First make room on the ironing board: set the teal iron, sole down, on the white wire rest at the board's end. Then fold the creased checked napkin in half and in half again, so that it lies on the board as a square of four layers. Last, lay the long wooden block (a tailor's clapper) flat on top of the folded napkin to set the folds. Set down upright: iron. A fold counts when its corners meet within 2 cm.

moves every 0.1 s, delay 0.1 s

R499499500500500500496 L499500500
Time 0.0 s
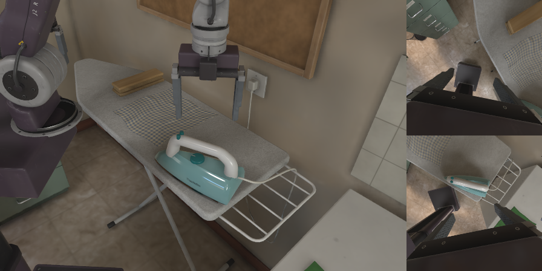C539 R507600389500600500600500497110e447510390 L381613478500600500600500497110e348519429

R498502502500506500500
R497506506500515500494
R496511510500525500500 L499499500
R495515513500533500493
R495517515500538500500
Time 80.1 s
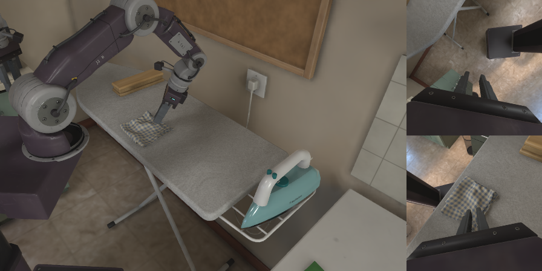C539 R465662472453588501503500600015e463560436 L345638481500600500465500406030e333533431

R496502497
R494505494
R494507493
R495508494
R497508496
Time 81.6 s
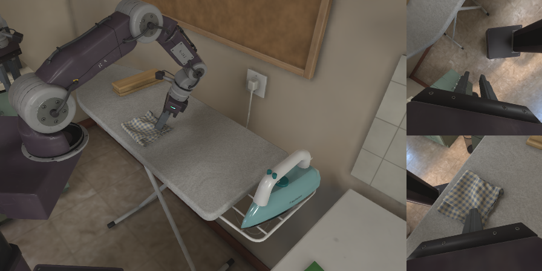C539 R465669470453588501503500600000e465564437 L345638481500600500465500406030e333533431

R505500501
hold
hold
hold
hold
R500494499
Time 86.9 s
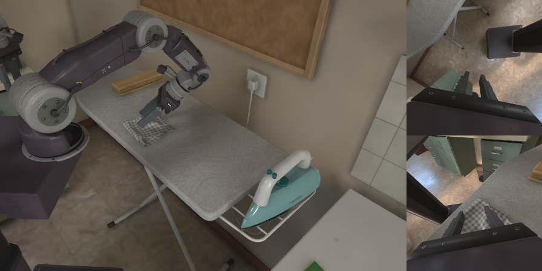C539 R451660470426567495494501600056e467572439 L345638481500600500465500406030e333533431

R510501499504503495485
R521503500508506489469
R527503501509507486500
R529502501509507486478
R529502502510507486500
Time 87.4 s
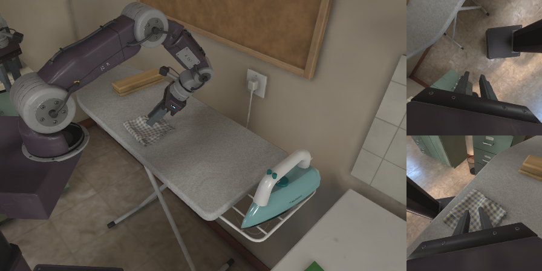C539 R460661470437577509501490599012e468566435 L345638481500600500465500406030e333533431

R528503502510507487490
R525505501508507489500
R520507499506506491500
R511508499504503494500
R503508500
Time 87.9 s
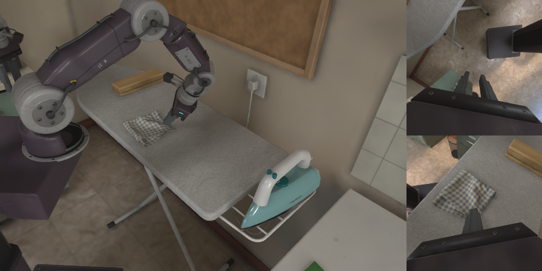C539 R473665471454585528510474596000e470559428 L345638481500600500465500406030e333533431

R499509500
R499508500
R501505500
R503501500
R505501500
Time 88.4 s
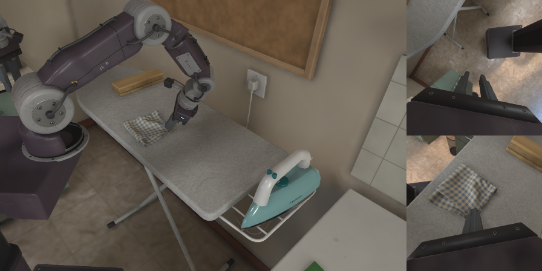C539 R474668472455585528509473596000e471562428 L345638481500600500465500406030e333533431

R505501500
R505501500
R506501501
R506501501
R505499500
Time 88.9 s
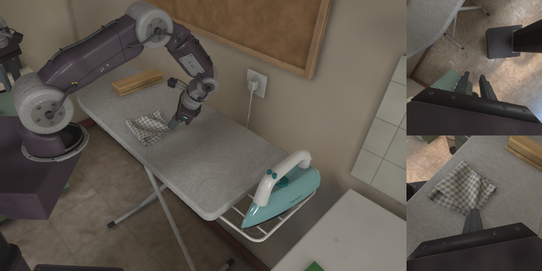C539 R477668472455585528509473596000e472564428 L345638481501600500465500406030e333533431

R502493500
R499486499500500500510
R490482498498498503500
R479484497495496507527
R470490497492494510500
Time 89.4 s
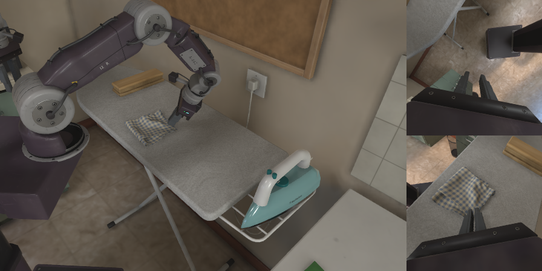C539 R475663472452584525508476597022e471562428 L345638481500600500465500406030e333533431

R464495496490492513516
R461496496489492514500
R462496496490492514513
R465495496491493514500
R470495496493494512500
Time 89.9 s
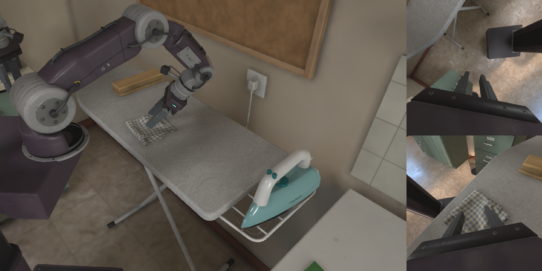C539 R457661470432573502498495600056e468567435 L345638481500600500465500406030e333533431

R482497497496496507500
R493498498
hold
R499499499
R501500499500501499490
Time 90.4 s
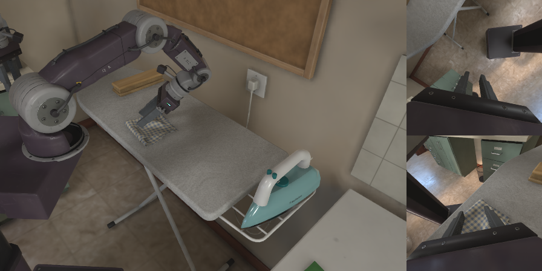C539 R451660469426567495494500600056e467572439 L345638481500600500465500406030e333533431

R507501500497504493500
R515502501495508486478
R520502502494511482500
R522502501494512480489
R523502501494512479500
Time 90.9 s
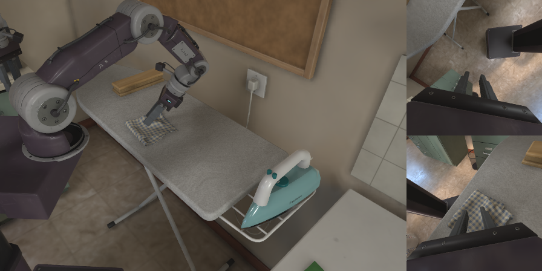C539 R458661470441581499508507599023e465565437 L345638481500600500465500406030e333533431

R523502501495513479488
R523501502497514480500
R524501502498514480489
R523501501498514481500
R521502501499513482500
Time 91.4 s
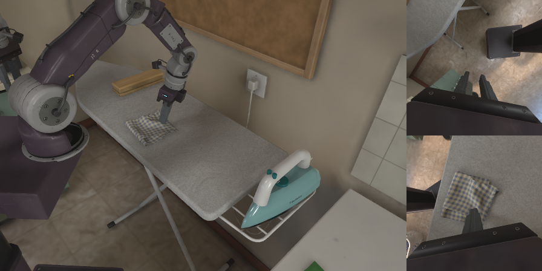C539 R471663472475597504535505593000e458553435 L345638481500600500465500406030e333533431

R513506500500508488500
R505509499500503495500
R500511499
R500510499
R501505498
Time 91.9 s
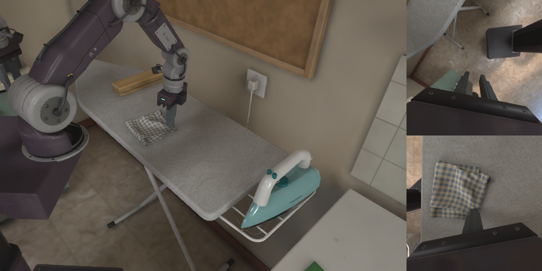C539 R476667472489599505545500589000e456552435 L345638481500600500465500406030e333533431

R503500497500500499500
R504498496
R504499496
R505500496
R506501496
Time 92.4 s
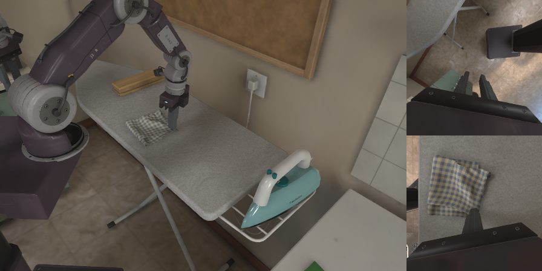C539 R478668471489599505545500589000e457553435 L345638481500600500465500406030e333533431

R504502497
R502503498
R501503498
R501503498
hold
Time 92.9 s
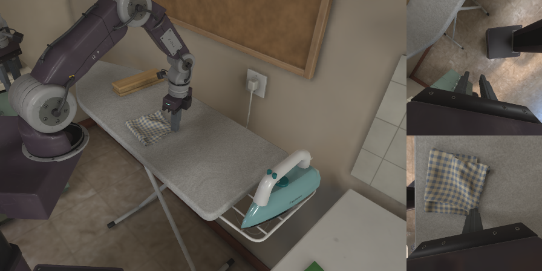C539 R480670470489599505545500589000e459554435 L345638481500600500465500406030e333533431

hold
R498500500
R496500501
R494500502
R493499502
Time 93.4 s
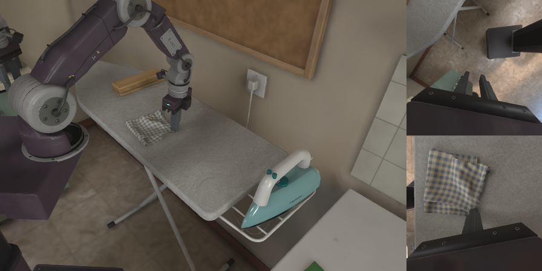C539 R480670470490599505545500589000e459554435 L345638481500600500465500406030e333533431

R495493501
R496486500500499501510
R491483499500496505509
R485484498500492511512
R479488498501488516500
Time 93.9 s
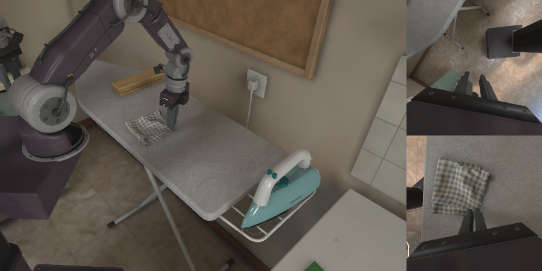C539 R477666471487599505543501590008e457552435 L345638481500600500465500406030e333533431

R474493499502485519525
R472495499503484521500
R472495499504484522513
R472494498506485522500
R472494498507487522510
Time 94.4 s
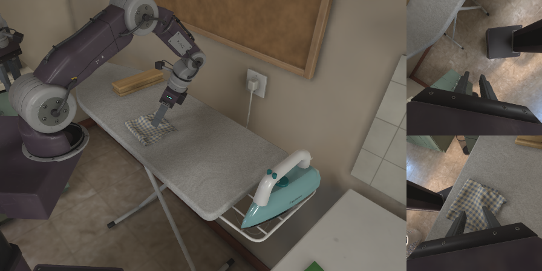C539 R463661470450587499512508599046e462559436 L345638481500600500465500406030e333533431

R475494498507489520500
R479494498506490517500
R487496499504494510500
hold
hold
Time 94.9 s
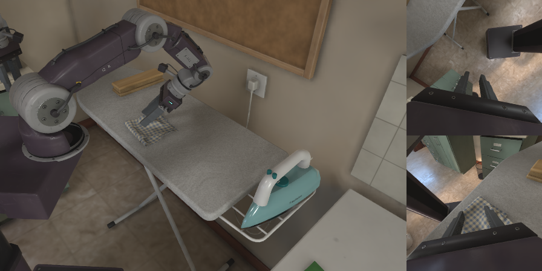C539 R453659470428570495494500600056e467571438 L345638481500600500465500406030e333533431

hold
R512501498500502496485
R526503497500503492467
R534504496500503489500
R536504497500503488460
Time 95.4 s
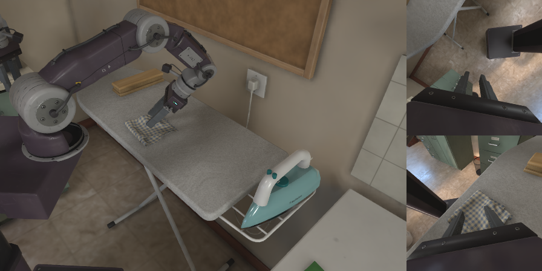C539 R460660469434575498497500600056e468570437 L345638481500600500465500406030e333533431

R536504497500504488460
R534505497500504488460
R526507498500503491500
R516509498500501494465
R507510498
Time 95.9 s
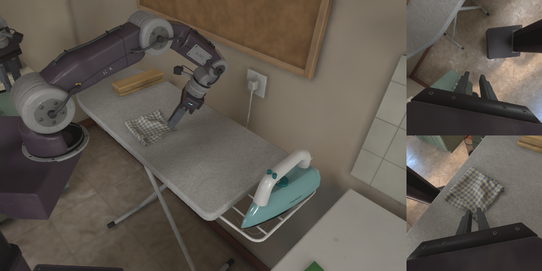C539 R477664469448586501503500600016e471570434 L345638481500600500465500406030e333533431

R501509499500500498500
R499509500
R499508499
R498505500
R496501501
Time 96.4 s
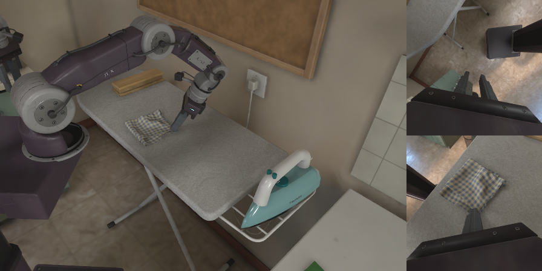C539 R479669469450587501503500600000e472574434 L345638481500600500465500406030e333533431

R494500501
R494500501
R494500501
R494499501
R496493500
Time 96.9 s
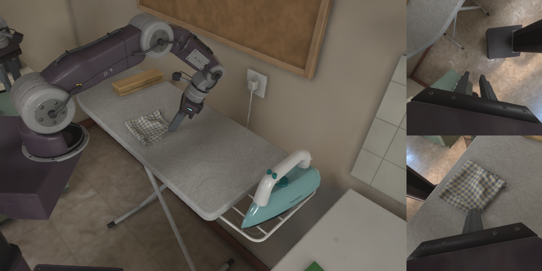C539 R477669469450587501503500600000e471573435 L345638481500600500465500406030e333533431

R497487499500500501510
R494483499500500502508
R488483499500499504525
R477487500500497507500
R468492500500496511537
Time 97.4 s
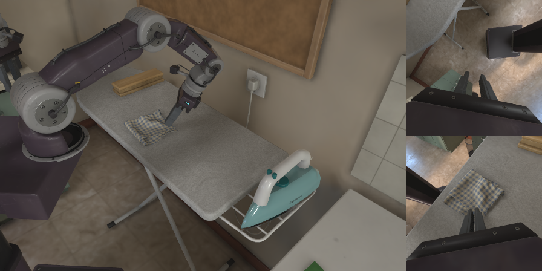C539 R473663469447585501502500600006e469569434 L345638481500600500465500406030e333533431

R464494501500496513500
R464494500500497513540
R468494500500497511540
R474494500500497509540
R485496499500499505511
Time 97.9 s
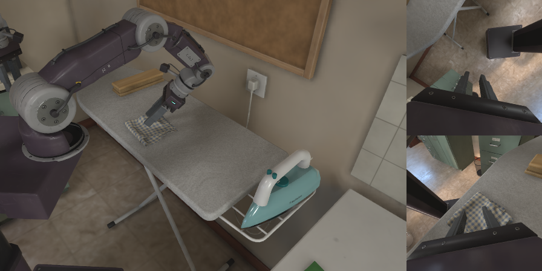C539 R455660470431572496495501600046e467570438 L345638481500600500465500406030e333533431

R494498499500500502500
R499499499
hold
hold
hold
R496500503493505494490
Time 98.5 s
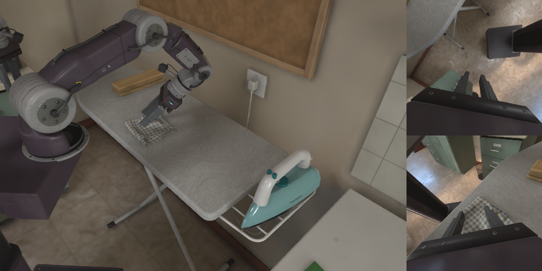C539 R453659470428570495494501600056e467571438 L345638481500600500465500406030e333533431

R493502506485511487477
R492502508481515483500
R491502508481517481464
R492502508482519480500
R492501508483520479488
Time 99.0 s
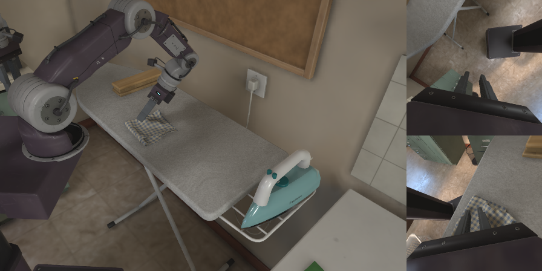C539 R450661473445583489517524596020e458563442 L345638481500600500465500406030e333533431

R492501509484520479500
R492502509486520479494
R494505507489517483500
R495508504493512487500
R497511502496507493500
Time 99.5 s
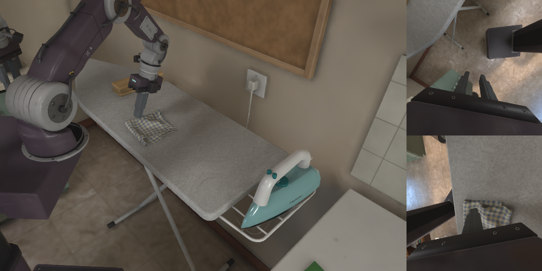C539 R446663478473594480559532574000e444557447 L345638481500600500465500406030e333533431

R499512499
R500512499
R500511499
R497507497
R494502495
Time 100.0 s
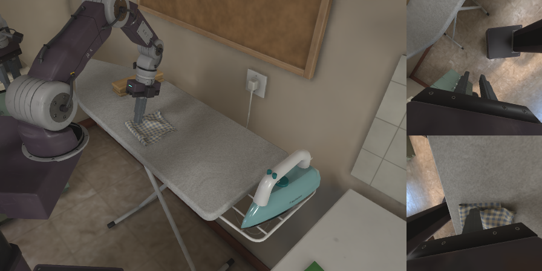C539 R446669478477595478566531569000e443561450 L345638481500600500465500406030e333533431

R492501494
R492501494
R492501494
R492499494
R494491495500500500500
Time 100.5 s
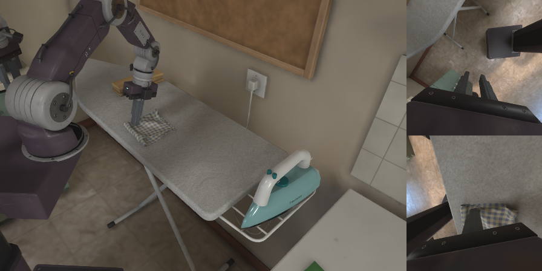C539 R443669476478595479566530569000e442559449 L345638481500600500465500406030e333533431

R498482498501501499530
R502481500506504493500
R504486502510507486540
R505491503512509484526
R505493503512508485500
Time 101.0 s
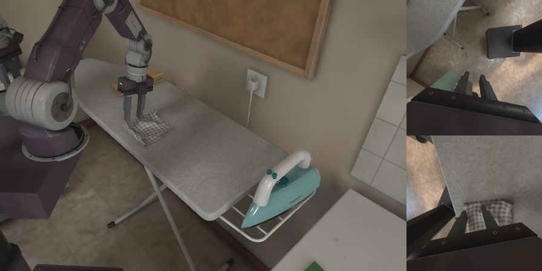C539 R443664476484598486571521568040e437549444 L345638481500600500465500406030e333533431

R503495502507505491500
hold
hold
hold
hold
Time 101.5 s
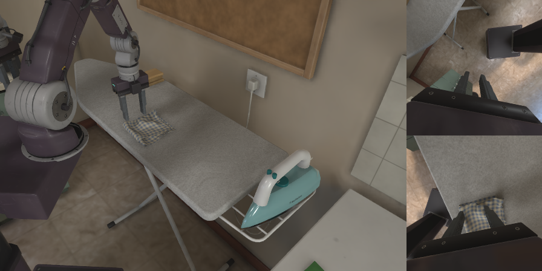C539 R445661477500600500579500562056e433543440 L345638481500600500465500406030e333533431

hold
R497494513504509497505
R495489529507518494512
R493486541510525493500
R493485547512529492507
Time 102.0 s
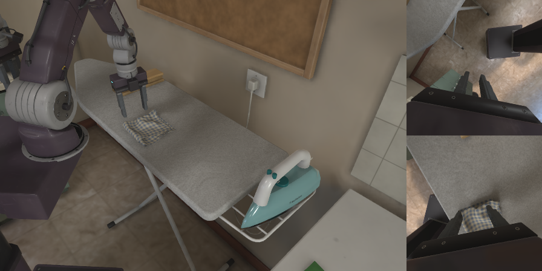C539 R444659483504600505586494551068e431543440 L345638481500600500465500406030e333533431

R493485549514530493500
R492487549516530494507
R492489549518529495500
R492491550519529496507
R493493550520529498500
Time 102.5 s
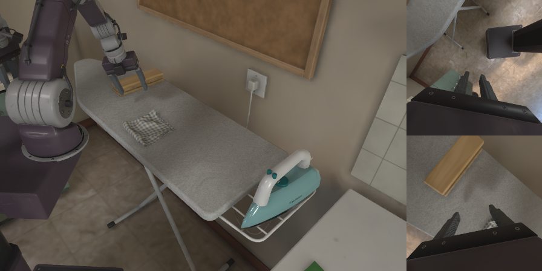C539 R439653509523595523597477496082e421547445 L345638481500600500465500406030e333533431

R493495550521528499507
R493498550522526499500
R493499548523525500504
R494500540521521501500
R495500531517515501500
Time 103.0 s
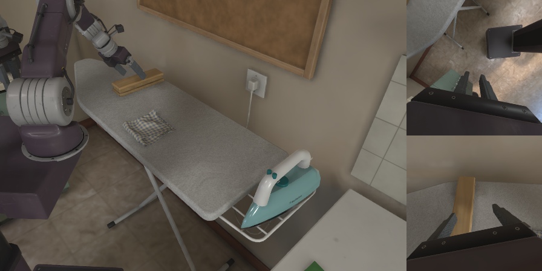C539 R434651536540583540580489442100e412562455 L345638481500600500465500406030e333532431

R498499517510508500500
hold
R501499499501500500500
hold
hold
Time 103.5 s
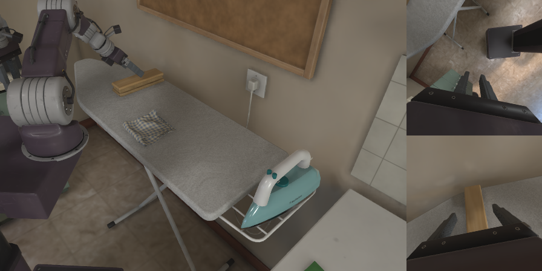C539 R433651545545577545571500430100e409569457 L345638481501600500465500406030e333532430

hold
hold
hold
R501499499
hold
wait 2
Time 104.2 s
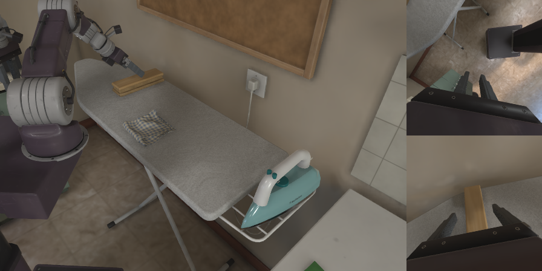C539 R433651545545577546571500430100e410569457 L345638481501600500465500406030e333532431

R500511500500504500500
R501523502500507500500
R505529505
R508529507
R509523506501500500500
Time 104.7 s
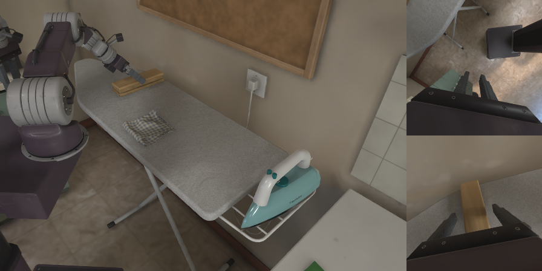C539 R435661547548577542566499425100e409579460 L345638481501600500465500406030e333532431

R506516504
R503507501
hold
hold
R500499499500500500490
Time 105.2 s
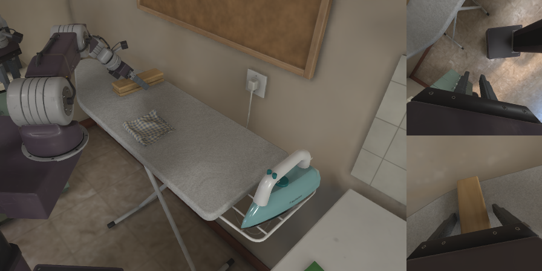C539 R437667548548577543566500425100e410588462 L345638481501600500465500406030e333532430

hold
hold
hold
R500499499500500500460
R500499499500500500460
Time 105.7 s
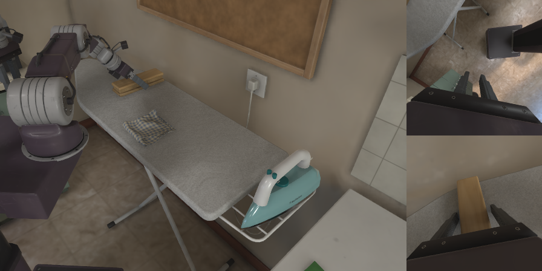C539 R437667548548577542566500425075e410588462 L345638481501600500465500406030e333532431

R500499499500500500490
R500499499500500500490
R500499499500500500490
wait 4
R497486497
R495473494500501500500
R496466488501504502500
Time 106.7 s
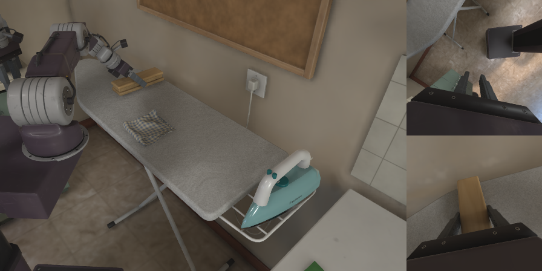C539 R436664548548577542566500425070e410587461 L345638481500600500465500406030e333533431

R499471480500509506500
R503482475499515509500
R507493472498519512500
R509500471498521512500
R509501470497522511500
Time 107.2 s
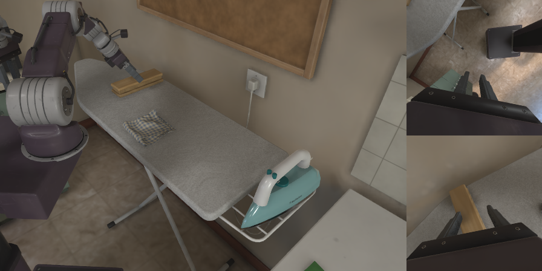C539 R438654537545584531547508412071e412571458 L345638481501600500465500406030e333532431

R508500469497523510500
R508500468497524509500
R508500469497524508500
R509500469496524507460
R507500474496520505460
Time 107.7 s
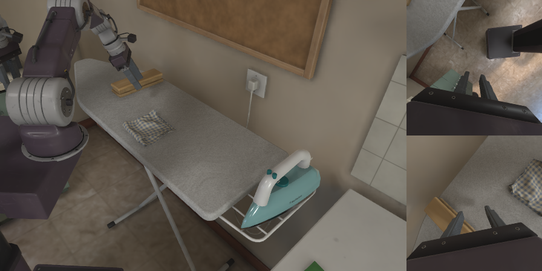C539 R442655522539592509505508400060e416567457 L345638481501600500465500406030e333532431

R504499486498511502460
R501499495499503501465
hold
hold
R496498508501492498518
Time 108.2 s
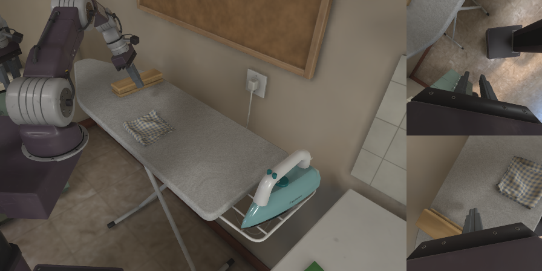C539 R444655517536593501491505401000e419567457 L345638481501600500465500406030e333533431

R492497518503483496540
R489496523503477494500
R488496526503475492540
R487495528504474491533
R487496528503475489540
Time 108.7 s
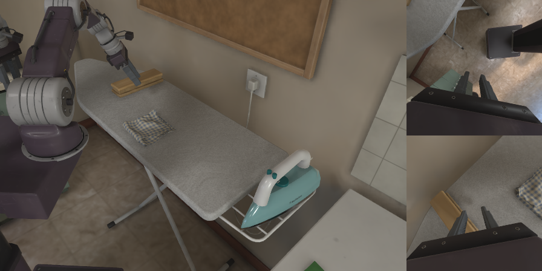C539 R439653528542589519526508404055e415567457 L345638481501600500465500406030e333532431

R487495527503475488522
R488495527502476487520
R490495522502480488500
R491496517502486491500
R495498509501492495500
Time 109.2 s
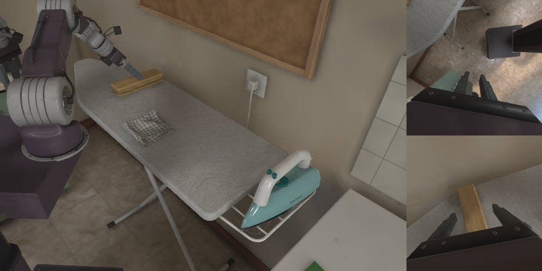C539 R433651542547578541564501423100e409569457 L345638481501600500465500406030e333532431

hold
hold
hold
hold
hold
R504510502
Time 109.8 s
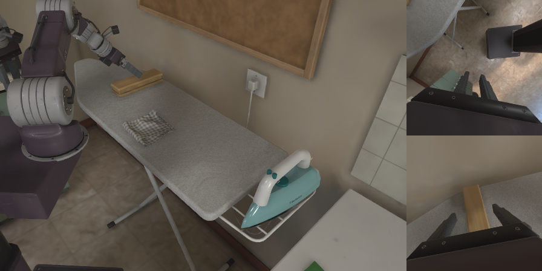C539 R432651544547577543568500426100e408570458 L345638481501600500465500406030e333532431

R508522506
R511529508
R511530509500499500500
R508524507
R505516504
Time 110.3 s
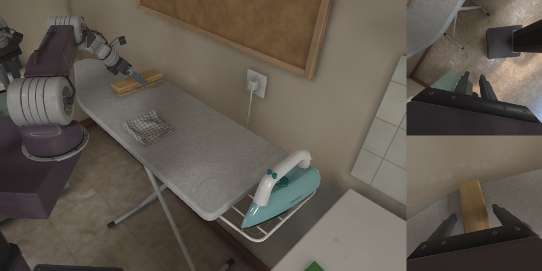C539 R436664548547577543568499426100e410582461 L345638481501600500465500406030e333532431

R503507501
hold
hold
R500499499501500500460
R500500499501500500460
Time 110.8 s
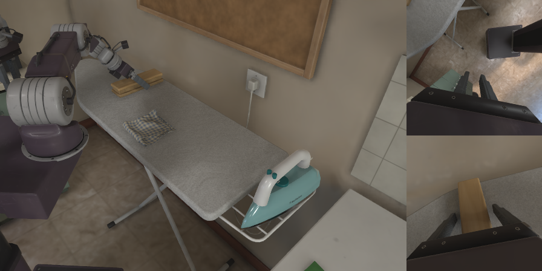C539 R437667549547577544568500427100e411587462 L345638481501600500465500406030e333532430

R500499499500500500460
R500499499500500500460
R500499499500500500490
R500499499500500500490
R500499499500500500490
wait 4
R498492497
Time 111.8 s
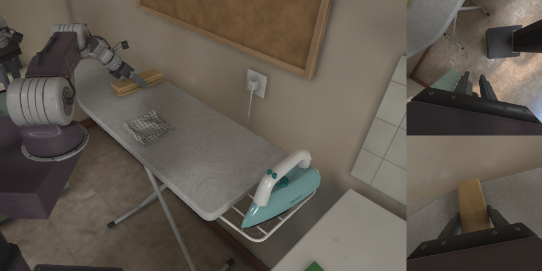C539 R437667549547576544568500427070e411587462 L345638481501600500465500406030e333533431

R496484496
R496479495
R496478494
R496479495
R496482496
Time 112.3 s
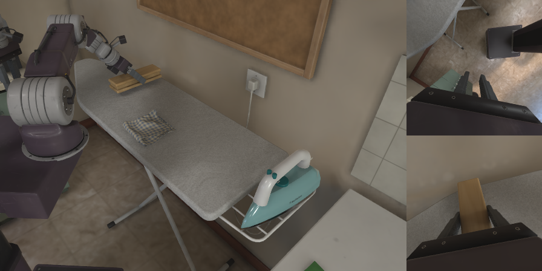C539 R436661548547576544568500427070e410580460 L345638481501600500465500406030e333532430

R498489497
hold
R500498498
hold
R500497496500501500500
